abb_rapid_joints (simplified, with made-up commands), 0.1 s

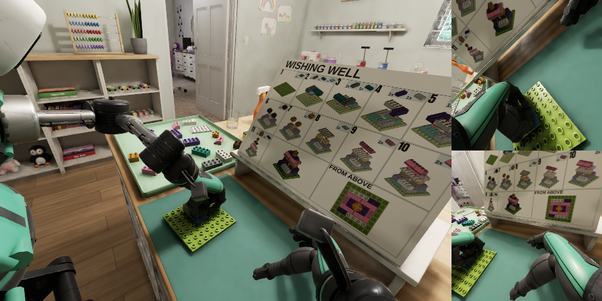R joints 91 108 -83 125 -51 32 -172, 462 -292 64, 0 70 -72, 100 0 0, 96, tips 15 -12 123, 21 106 124, 4 106 125, -13 107 122, -28 104 102. L joints 98 12 -86 111 48 -97 87, 456 -94 8, -8 5 -100, -99 12 8, 0, tips 17 -36 107, 19 -56 107, 6 -43 74, -10 -40 66, -21 -39 60. Torso joints 106. Camera 222 -382 393, 63 62 -48, 72 -70 4
T_ROB_R: MoveAbsJ [90.6,107.9,-83.5,125.1,-51.2,32.4,-172.5], v10, fine, tool0;
T_ROB_R: g_MoveTo 96.0;
T_ROB_R: Set_thumb [15.0,-12.0,123.1];
T_ROB_R: Set_index [21.1,105.7,124.2];
T_ROB_R: Set_middle [4.0,106.2,125.3];
T_ROB_R: Set_ring [-12.5,106.7,121.6];
T_ROB_R: Set_little [-28.1,104.4,102.2];
T_ROB_L: MoveAbsJ [97.5,11.6,-86.0,110.8,47.8,-97.5,86.9], v10, fine, tool0;
T_ROB_L: g_MoveTo 0.0;
T_ROB_L: Set_thumb [17.5,-36.4,106.7];
T_ROB_L: Set_index [18.6,-56.2,107.4];
T_ROB_L: Set_middle [6.1,-43.2,74.4];
T_ROB_L: Set_ring [-10.0,-39.7,66.4];
T_ROB_L: Set_little [-21.4,-39.0,59.5];
Set_torso [105.8];

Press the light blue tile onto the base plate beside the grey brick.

T_ROB_R: MoveAbsJ [90.6,107.7,-83.5,125.0,-51.2,32.4,-172.5], v10, fine, tool0;
T_ROB_L: MoveAbsJ [97.3,11.3,-86.5,110.3,47.5,-97.4,86.8], v30, fine, tool0;
T_ROB_L: Set_thumb [17.2,-37.7,105.6];
T_ROB_L: Set_index [17.7,-59.5,110.2];
T_ROB_L: Set_middle [5.7,-43.7,74.3];
T_ROB_L: Set_ring [-10.0,-39.7,66.5];
T_ROB_L: Set_little [-21.4,-39.0,59.1];
